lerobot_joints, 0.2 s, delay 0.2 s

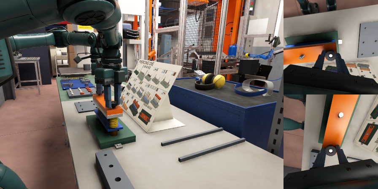R joints 109 29 -110 102 -76 77 131, 445 -98 147, 0 0 -100, 89 45 0, 32. L joints 98 30 -96 101 97 -87 -131, 447 92 150, 0 0 -100, 36 93 0, 32. Torso joints 419. Base. Camera 258 -681 337, 44 86 -25, 89 -45 1
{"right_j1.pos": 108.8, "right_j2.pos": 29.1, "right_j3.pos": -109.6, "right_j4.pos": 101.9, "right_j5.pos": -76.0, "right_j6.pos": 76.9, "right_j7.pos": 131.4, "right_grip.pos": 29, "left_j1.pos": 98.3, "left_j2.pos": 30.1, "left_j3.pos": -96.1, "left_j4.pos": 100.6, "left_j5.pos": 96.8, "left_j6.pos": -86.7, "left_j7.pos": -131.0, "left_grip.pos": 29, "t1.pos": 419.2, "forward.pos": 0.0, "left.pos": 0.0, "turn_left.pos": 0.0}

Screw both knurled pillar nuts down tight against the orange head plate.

{"right_j1.pos": 110.2, "right_j2.pos": 28.6, "right_j3.pos": -111.3, "right_j4.pos": 101.6, "right_j5.pos": -74.6, "right_j6.pos": 75.9, "right_j7.pos": 159.2, "right_grip.pos": 43, "left_j1.pos": 98.2, "left_j2.pos": 30.5, "left_j3.pos": -95.7, "left_j4.pos": 100.8, "left_j5.pos": 96.5, "left_j6.pos": -86.6, "left_j7.pos": -159.3, "left_grip.pos": 43, "t1.pos": 419.7, "forward.pos": 0.0, "left.pos": 0.0, "turn_left.pos": 0.0}
